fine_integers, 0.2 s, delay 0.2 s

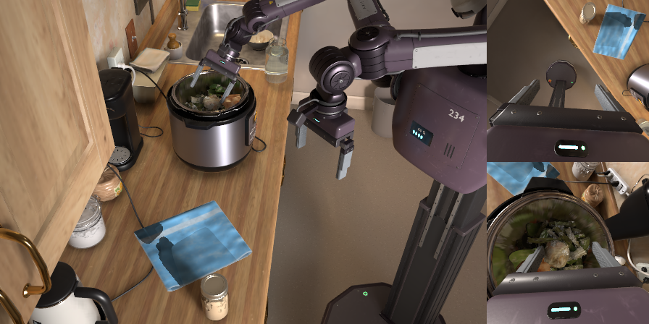R 321 -680 1161, 59 0 -81, 52 -77 38, 95. L 438 -75 1380, 0 0 -100, 0 -100 0, 110. Camera 1033 453 2079, -44 -59 -67, -80 60 0
32070,-67991,116132,26281,9543,8618,9523,43784,-7475,138021,-31394,-2,29,11000

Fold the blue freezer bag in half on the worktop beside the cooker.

32045,-67923,120309,26265,9541,8630,9523,43801,-7477,138013,-31404,-2,13,11000
